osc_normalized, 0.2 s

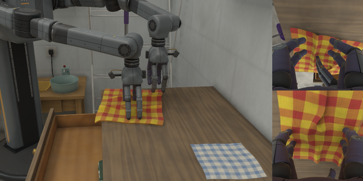R 787 -12 799, 1 1 -100, -70 71 0, 151, tips 22 -88 175, 22 88 176, -22 88 176, -22 -88 176. L 807 136 857, 0 -1 -100, 71 -71 0, 72, tips 22 45 176, 22 -46 176, -22 -46 176, -22 45 176. Camera 1467 -866 1314, -57 73 -38, 79 62 1

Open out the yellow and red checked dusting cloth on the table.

[0.004, 0.002, -0.020, 0.000, -0.003, 0.010, -1.00, 0.000, 0.000, 0.000, 0.000, 0.000, 0.000, 0.000, 0.000, 0.000, 0.000, 0.003, -0.006, 0.000, 0.000, 0.000, 0.000, 0.000, 0.000, 0.05, 0.000, 0.000, 0.000, 0.000, 0.000, 0.000, 0.000, 0.000, 0.000, 0.000, 0.000, 0.000]
